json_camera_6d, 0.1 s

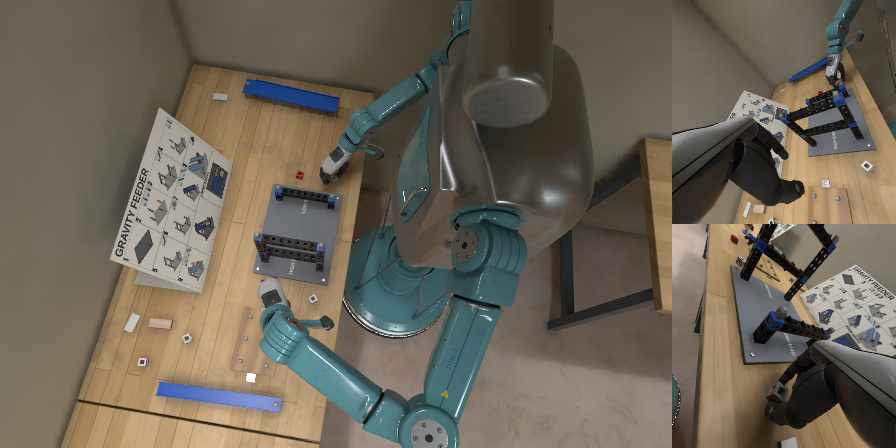R -9 -145 1411, -5 36 93, -84 50 -23, 18, tips 15 24 124, 15 70 125, 6 43 75. L -132 176 1006, -5 36 93, 43 85 -30, 22, tips 15 -21 124, 16 -73 125, 6 -43 74. Base. Camera 1282, 5 -36 -93
{"right": {"position": [-0.009, -0.145, 1.411], "rotation": [0.548, 0.789, -0.278, -0.835, 0.498, -0.233], "gripper": 0.018, "thumb": [0.015, 0.024, 0.124], "index": [0.015, 0.070, 0.125], "middle": [0.006, 0.043, 0.075]}, "left": {"position": [-0.132, 0.176, 1.006], "rotation": [0.901, -0.385, 0.197, 0.430, 0.851, -0.301], "gripper": 0.022, "thumb": [0.015, -0.021, 0.124], "index": [0.016, -0.073, 0.125], "middle": [0.006, -0.043, 0.074]}, "base": [0.000, 0.000, 0.000]}

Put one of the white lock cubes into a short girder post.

{"right": {"position": [-0.009, -0.144, 1.414], "rotation": [0.548, 0.789, -0.277, -0.835, 0.498, -0.233], "gripper": 0.017, "thumb": [0.015, 0.024, 0.124], "index": [0.015, 0.070, 0.125], "middle": [0.005, 0.044, 0.074]}, "left": {"position": [-0.132, 0.176, 1.006], "rotation": [0.901, -0.385, 0.197, 0.430, 0.851, -0.301], "gripper": 0.022, "thumb": [0.015, -0.022, 0.124], "index": [0.015, -0.072, 0.125], "middle": [0.006, -0.044, 0.074]}, "base": [0.000, 0.000, 0.000]}
